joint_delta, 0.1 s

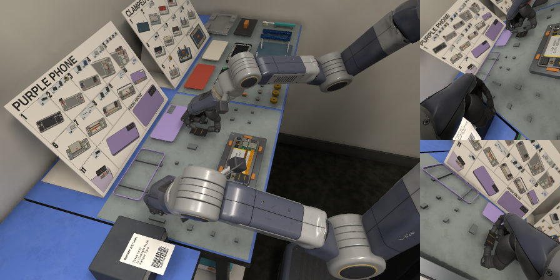R joints 15 39 -54 80 9 -75 40, 577 -64 35, -2 0 -100, 100 1 -2, 20, tips 17 22 107, 17 72 108, 6 44 74, -10 40 65, -21 39 59. L joints 13 27 3 91 26 -91 -42, 531 231 71, 0 0 -100, -84 54 0, 0, tips 18 -40 106, 19 -51 107, 7 -44 64, -10 -43 57, -22 -41 52. Torso joints 581. Base. Camera 346 537 636, 23 -67 -71, -95 -30 -3

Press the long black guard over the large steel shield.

R511502506471508532479510t498493500i499507500r500500500l501500500 Lt500496498i501503498m500500500r500500500l501501501 B500500500
